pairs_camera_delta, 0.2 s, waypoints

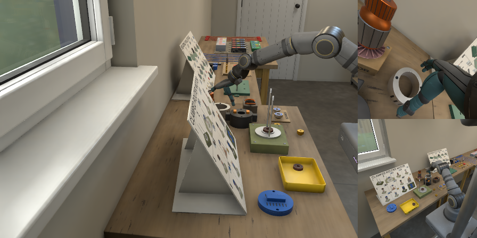R 181 -73 1449, 1 92 40, -86 -20 47, 81, tips 14 -18 99, 18 103 95, 3 98 101. Base. Camera 575, -1 -91 -40

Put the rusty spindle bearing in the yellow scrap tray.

position x=+0 y=-2 z=+0 thumb thumb_x=-1 thumb_y=-1 thumb_z=-1 index index_x=+0 index_y=-4 index_z=+3 middle middle_x=+0 middle_y=+1 middle_z=+0 | base forward=+0 left=+0 turn_left=+0.0
